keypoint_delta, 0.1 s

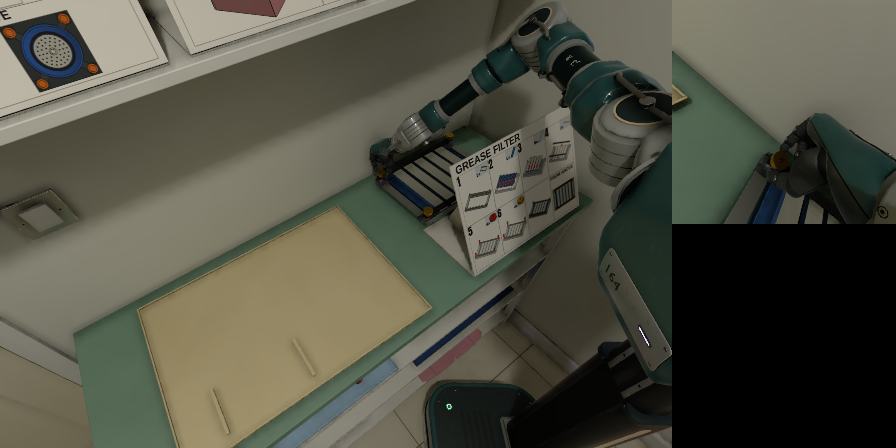R 90 743 843, 0 100 0, -66 0 75, 16, tips 15 25 125, 15 68 126, 6 44 70, -10 41 63, -21 40 57. Base. Camera 1649, -5 76 65, 100 7 0

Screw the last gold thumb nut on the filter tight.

R500500500502500497496500503t500499500i500501500m500500502r500500503l500499502 B500500500
